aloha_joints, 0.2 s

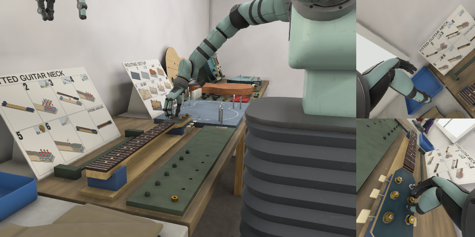R joints 75 63 -117 74 -17 35 71, 485 -325 58, 1 0 -100, 43 90 0, 21, tips 13 22 104, 20 56 106, 5 56 105. L joints 78 76 -55 110 102 -94 82, 501 253 390, 0 0 -100, -100 0 0, 70, tips 12 2 105, 18 -80 105, 3 -81 105. Torso joints 383. Base. Camera 77 774 329, 32 -92 -24, -94 -33 0
[1.362, 1.321, -0.953, 1.921, 1.772, -1.644, 1.427, 0.87, 0.012, 0.002, 0.105, 0.018, -0.080, 0.105, 0.003, -0.081, 0.105, 1.305, 1.108, -2.042, 1.295, -0.299, 0.617, 1.244, 0.27, 0.013, 0.022, 0.104, 0.020, 0.056, 0.106, 0.005, 0.056, 0.105, 0.383, 0.000, 0.000, 0.000]

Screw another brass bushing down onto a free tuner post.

[1.362, 1.321, -0.953, 1.920, 1.772, -1.643, 1.427, 0.87, 0.012, 0.002, 0.105, 0.017, -0.080, 0.105, 0.003, -0.081, 0.105, 1.283, 0.981, -2.021, 1.031, -0.504, 1.075, 0.867, 0.27, 0.012, 0.023, 0.104, 0.020, 0.057, 0.106, 0.005, 0.056, 0.106, 0.383, 0.000, 0.000, 0.000]
